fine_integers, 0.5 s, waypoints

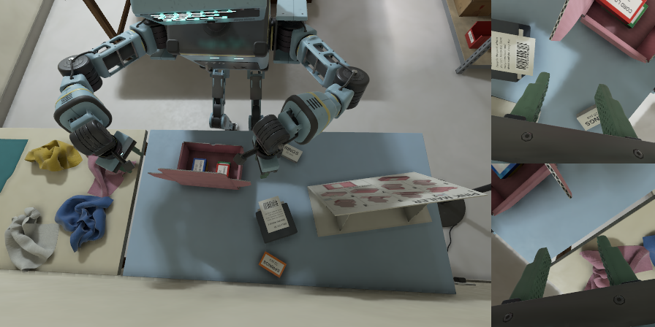R 596 -245 219, -6 1 -100, 92 -39 -6, 55. L 582 178 213, 8 -12 -99, -95 -32 -4, 55. Base. Camera 845 197 980, -33 -9 -94, -9 99 -6
59635,-24522,21897,-25805,-17145,639,5548,58157,17784,21278,25070,-17989,2061,5469,0,0,0

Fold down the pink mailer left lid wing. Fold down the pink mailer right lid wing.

62773,-18534,25096,-22061,-21678,701,5048,63223,13172,25072,21645,-22109,-708,4969,-8,21,0
